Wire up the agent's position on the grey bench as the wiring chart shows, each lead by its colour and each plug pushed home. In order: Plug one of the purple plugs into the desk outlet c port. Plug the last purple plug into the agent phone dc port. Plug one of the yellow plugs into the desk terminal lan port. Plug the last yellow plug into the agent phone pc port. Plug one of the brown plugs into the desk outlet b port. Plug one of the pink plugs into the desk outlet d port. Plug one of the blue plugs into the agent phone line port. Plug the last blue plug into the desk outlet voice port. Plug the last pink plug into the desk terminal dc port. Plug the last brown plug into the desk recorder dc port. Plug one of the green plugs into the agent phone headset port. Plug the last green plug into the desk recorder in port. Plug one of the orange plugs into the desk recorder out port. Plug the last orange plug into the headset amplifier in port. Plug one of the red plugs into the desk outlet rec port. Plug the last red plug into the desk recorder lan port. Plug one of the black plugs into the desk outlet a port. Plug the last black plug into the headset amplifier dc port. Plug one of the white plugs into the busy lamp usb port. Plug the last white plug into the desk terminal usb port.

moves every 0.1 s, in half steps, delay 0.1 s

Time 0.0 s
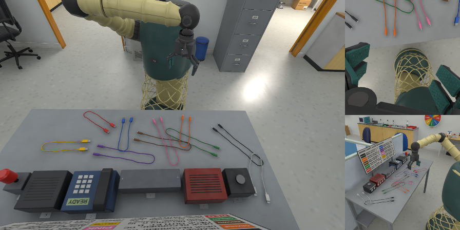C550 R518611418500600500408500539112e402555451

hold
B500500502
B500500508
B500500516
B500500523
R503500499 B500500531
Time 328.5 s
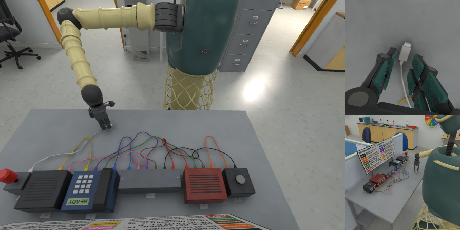C550 R413687386500600500540500408031e366587488

R502516501
hold
R500502500
R500502500500500500469
hold
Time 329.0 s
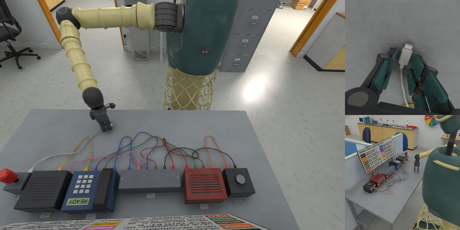C550 R413689386500600500541500409031e366586487

hold
hold
hold
hold
R498488499500504500500
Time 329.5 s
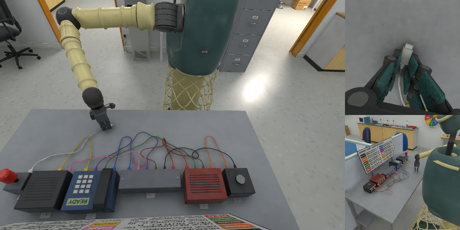C550 R413689386500600500541500409015e366586487

R494472499500510500500
R486456496500520500500
R477452496500528500500
R468458491500534500500
R465470489502536501500
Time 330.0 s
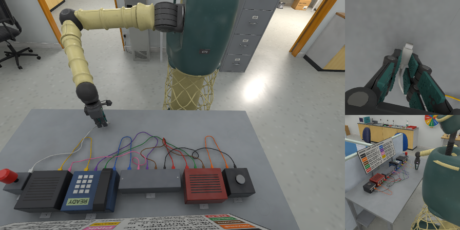C550 R408679385501600500521500402015e366591493

R463478488502538501500
R464484490500538500500
R466484491499536502500
R468482491499536502500
R469482486502536501500
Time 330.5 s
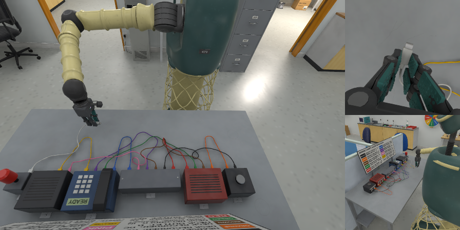C550 R398674382500600500485500401015e366592495

R471484483502536501500
R470484480500538500500
R468486479499538502500
R470488476499536502500
R472488472499536502500
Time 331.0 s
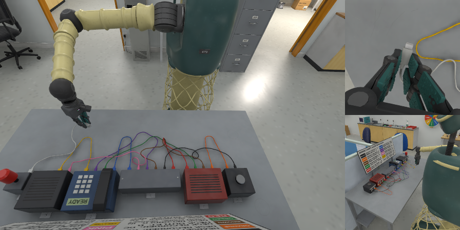C550 R389671376500600500452500412015e366590492

R472488469500538500500
R473488470500538500500
R474490469499536502500
R474492469499536502500
R474492469500536500500
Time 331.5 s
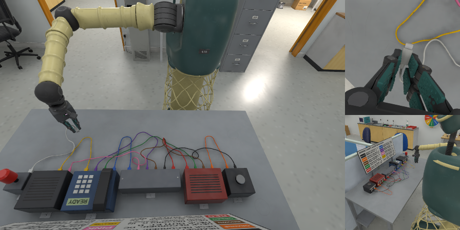C550 R381669368500600500425500434015e366584484

R472492465500538500500
R473494459499538502500
R476498454499536502500e504472449
R480504447499534502500
R481510441499534502500
